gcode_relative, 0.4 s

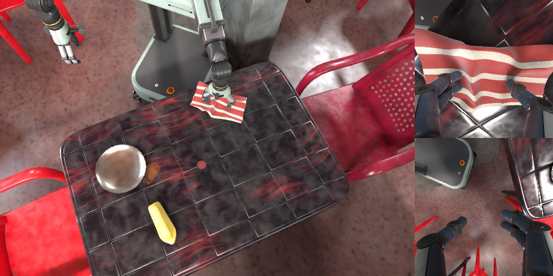R 515 -105 960, 0 0 -100, 89 45 0, 60, tips 0 -39 146, 12 38 147, -12 38 147. L 398 422 737, 1 -1 -100, -7 100 -1, 77, tips 0 48 145, 12 -47 146, -12 -47 146. Camera 939 591 1860, -31 -13 -94, -38 92 0

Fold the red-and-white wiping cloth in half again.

T1 G91 G1 X0.0 Y0.0 Z0.0 A0.0 B0.0 C0.0 S60.6
T2 G91 G1 X0.0 Y0.0 Z0.0 A0.0 B0.0 C0.0 S23.9
T2 M100 (thumb) 0.0 -15.1 -3.4
T2 M100 (index) 0.0 14.6 -2.3
T2 M100 (middle) 0.0 14.9 -2.3
